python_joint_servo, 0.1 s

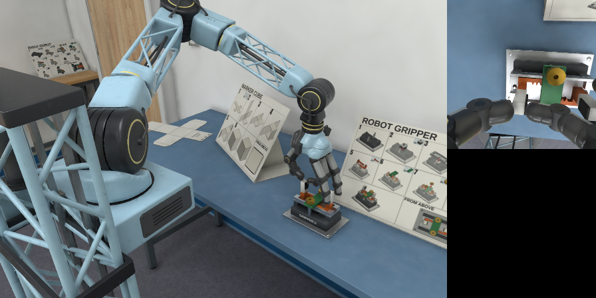R joints -30 66 -70 120 79 66 14, 581 -185 123, 2 8 -100, -13 -99 -8, 12, tips 0 -21 159, 30 95 176, 0 15 160, -30 95 176. Torso joints 579. Base. Camera -289 -628 717, 67 60 -44, 64 -77 -6
arm.servo_j([-0.523, 1.158, -1.229, 2.094, 1.380, 1.160, 0.249])
arm.gripper.move(0.012)
arm.move_thumb(0.000, -0.021, 0.159)
arm.move_index(0.030, 0.095, 0.176)
arm.move_middle(0.000, 0.015, 0.160)
arm.move_ring(-0.030, 0.095, 0.176)
torso.move(0.579)
base.move(0.000, 0.000, 0.000)

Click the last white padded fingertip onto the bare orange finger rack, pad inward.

arm.servo_j([-0.530, 1.159, -1.248, 2.092, 1.371, 1.177, 0.253])
arm.gripper.move(0.023)
arm.move_thumb(0.000, -0.027, 0.158)
arm.move_index(0.030, 0.104, 0.171)
arm.move_middle(0.000, 0.022, 0.160)
arm.move_ring(-0.030, 0.105, 0.171)
torso.move(0.581)
